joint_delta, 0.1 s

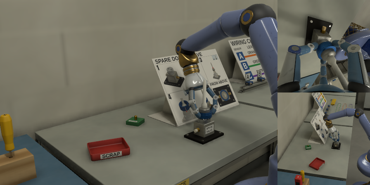R joints 56 38 28 81 -15 92 -172, 389 -264 89, -36 24 -90, -75 50 43, 48, tips 0 -25 144, 30 16 146, -32 17 146. Torso joints 456. Camera 57 733 443, 50 -83 -25, -86 -51 -4

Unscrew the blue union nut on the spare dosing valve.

R526507550503471503500485t500508497i477493492m525493492
